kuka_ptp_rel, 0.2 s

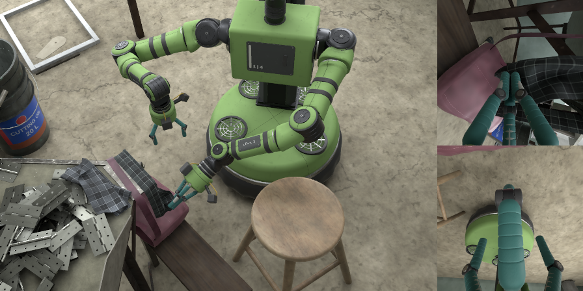R joints 41 72 -31 130 86 -107 50, 353 -310 514, 0 0 -100, 0 -100 0, 102. L joints 82 -7 -113 71 9 -36 30, 599 -231 478, 70 -59 -40, 53 6 84, 5. Torso joints 271. Camera 1305 186 1872, -56 -19 -81, -23 97 -7

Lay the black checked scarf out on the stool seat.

R: PTP_REL {A1 -0.12, A2 -0.01, A3 -0.05, A4 -0.04, A5 -0.13, A6 0.11, A7 -0.06}
R: GRIP(102.0)
L: PTP_REL {A1 7.13, A2 3.39, A3 -1.91, A4 10.65, A5 3.49, A6 -6.70, A7 -2.42}
L: GRIP(6.0)
